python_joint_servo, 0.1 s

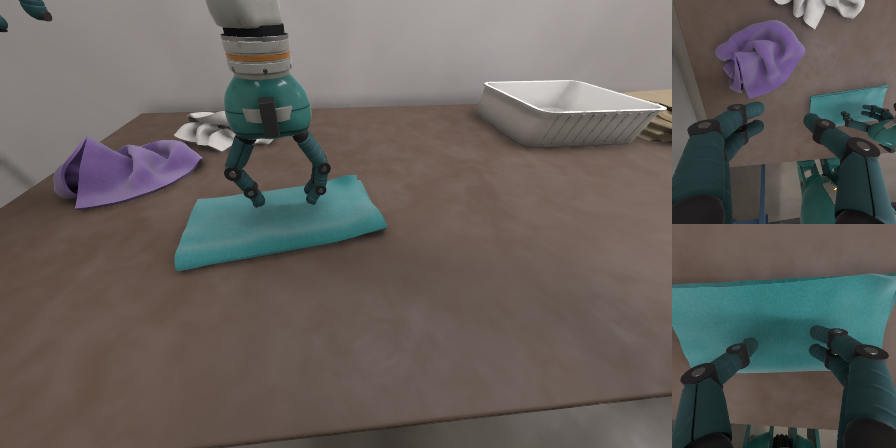R joints 105 17 -107 74 -72 60 -29, 453 56 45, -1 1 -100, 18 -98 -1, 57, tips 0 -38 145, 12 36 146, -12 36 146. L joints 116 69 -117 75 -52 73 -72, 534 328 238, 0 -14 -99, 1 -99 14, 44, tips 0 31 146, 12 -30 147, -12 -31 147. Torso joints 484. Base. Head -3 45. Camera 189 -4 242, 71 -4 -71, -5 -100 0
right.servo_j([1.831, 0.301, -1.861, 1.294, -1.250, 1.043, -0.509])
right.gripper.move(0.057)
right.move_thumb(0.000, -0.038, 0.145)
right.move_index(0.012, 0.036, 0.146)
right.move_middle(-0.012, 0.036, 0.146)
left.servo_j([2.032, 1.197, -2.035, 1.317, -0.902, 1.278, -1.251])
left.gripper.move(0.044)
left.move_thumb(0.000, 0.031, 0.146)
left.move_index(0.012, -0.030, 0.147)
left.move_middle(-0.012, -0.031, 0.147)
torso.move(0.484)
base.move(0.000, 0.000, 0.000)
head.move(-0.053, 0.784)

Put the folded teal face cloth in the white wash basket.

right.servo_j([1.828, 0.300, -1.863, 1.294, -1.252, 1.039, -0.505])
left.servo_j([2.032, 1.197, -2.035, 1.318, -0.903, 1.277, -1.251])
left.move_thumb(0.000, 0.030, 0.146)
left.move_index(0.012, -0.029, 0.147)
left.move_middle(-0.012, -0.030, 0.147)
